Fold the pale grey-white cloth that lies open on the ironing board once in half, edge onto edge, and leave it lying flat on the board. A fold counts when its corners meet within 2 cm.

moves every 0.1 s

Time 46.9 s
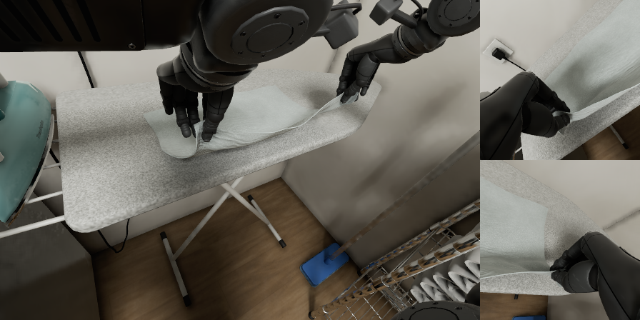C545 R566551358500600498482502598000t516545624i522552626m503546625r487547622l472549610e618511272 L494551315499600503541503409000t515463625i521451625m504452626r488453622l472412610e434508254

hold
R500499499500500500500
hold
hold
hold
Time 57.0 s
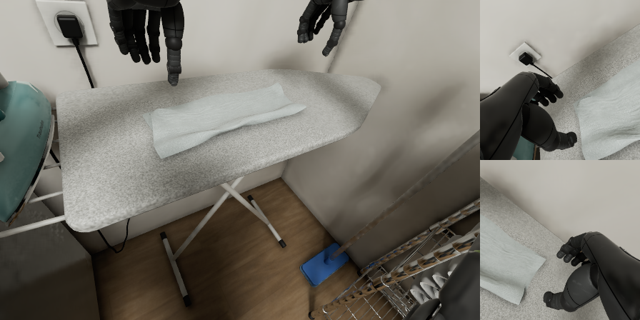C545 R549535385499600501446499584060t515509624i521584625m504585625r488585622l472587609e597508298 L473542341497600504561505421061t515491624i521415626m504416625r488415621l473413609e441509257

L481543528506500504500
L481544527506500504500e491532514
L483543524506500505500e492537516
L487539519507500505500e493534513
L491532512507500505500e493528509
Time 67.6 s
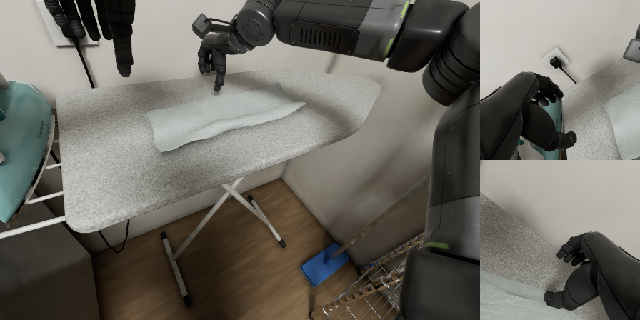C545 R491563385490598516447481583059t515511624i521585625m504585625r488585622l472587609e575513314 L462531327485597519559524423060t515491624i521415626m504416625r488415621l473413609e423508249

R513470498
R521469499498500499500t500499500
R528469500
R535467499498500499500
R539468499498500499500
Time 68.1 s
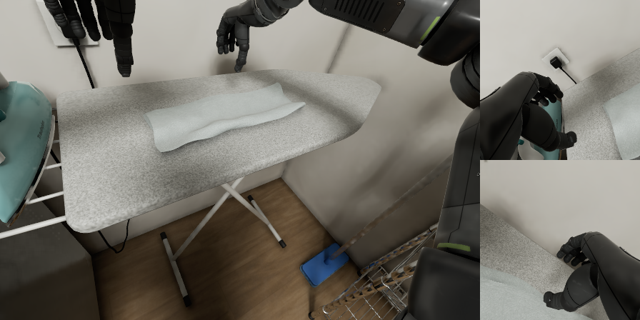C545 R503548385491599513447484583060t515509624i521584625m504585625r488585622l472587609e582511310 L462531327485597519559524423060t515491624i521415626m504416625r488415621l473413609e423508249

R544469499498500498500
R548472500498500498500
R550476499498500498500
R550479499498500498500
R550483499498500498500
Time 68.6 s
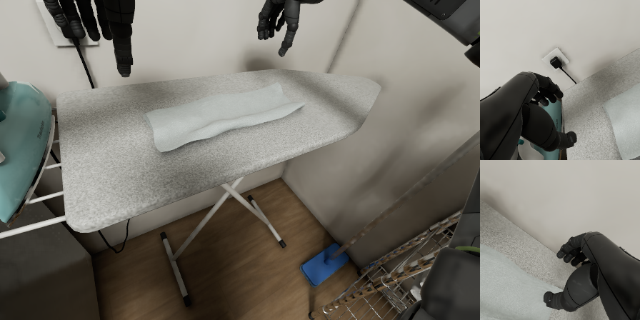C544 R527537385494599510446488584060t515509624i521585625m504585625r488585622l472587609e593513305 L462531327485597519559524423060t515491624i521415626m504416625r488415621l473413609e423508249

R549486499498500499500
R545490499498500499500
R539493499
R524496499499500499500
R510498499
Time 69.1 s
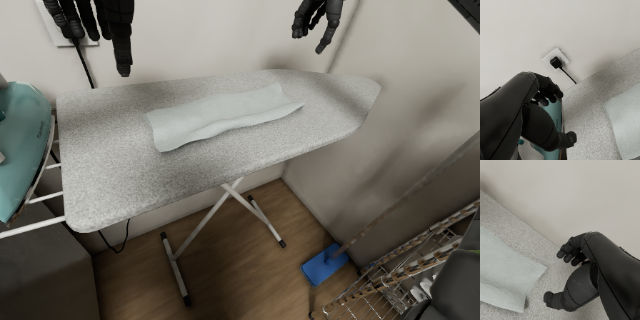C544 R545534386494600507446491584060t515509624i521585625m504585625r488585622l472587609e601517302 L461531327485597519559524423060t515491624i521415626m504416625r488415621l473413609e423508249

hold
hold
hold
hold
hold
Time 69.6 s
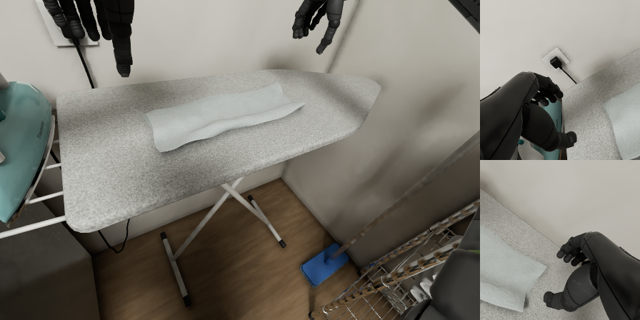C544 R545534386495600507446491584060t515509624i521585625m504585625r488585622l472587609e601517302 L461531327485597519559524423060t515491624i521415626m504416625r488415621l473413609e423508249

hold
hold
hold
hold
hold
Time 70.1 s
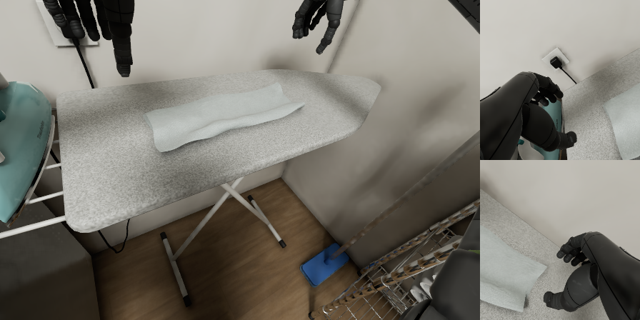C544 R545534386495600507446491584060t515509624i521585625m504585625r488585622l472587609e601517302 L461531327485597519559524423060t515491624i521415626m504416625r488415621l473413609e423508249

done
